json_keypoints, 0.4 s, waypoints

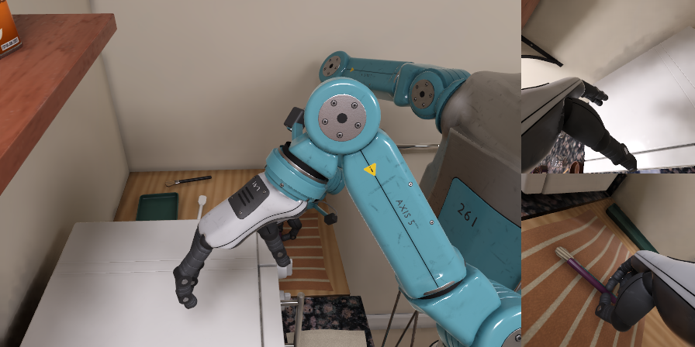R 306 -375 920, -1 -4 -100, 93 -36 0, 0, tips 18 35 107, 19 55 108, 7 45 64. L 549 -4 1318, 0 0 -100, -100 0 0, 96, tips 15 12 123, 21 -106 124, 4 -106 125. Base. Camera 652 301 1704, -32 -73 -60, -92 40 0
{"right": {"points": [307.6, -370.1, 1039.9, 296.8, -371.9, 920.0, 315.5, -379.0, 920.1], "thumb": [18.0, 34.9, 106.6], "index": [18.7, 54.9, 107.9], "middle": [6.7, 44.6, 64.4]}, "left": {"points": [549.1, -3.8, 1437.5, 491.1, -3.8, 1317.5, 607.1, -3.8, 1317.5], "thumb": [15.1, 12.0, 123.1], "index": [21.2, -105.6, 124.3], "middle": [4.1, -106.2, 125.3]}, "base": [0.0, 0.0, 0.000]}

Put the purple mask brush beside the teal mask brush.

{"right": {"points": [306.2, -368.5, 1038.0, 295.2, -370.1, 918.0, 314.2, -377.4, 918.1], "thumb": [18.1, 37.6, 105.0], "index": [18.7, 52.9, 106.9], "middle": [6.6, 44.6, 65.2]}, "base": [-0.1, 0.0, 0.000]}
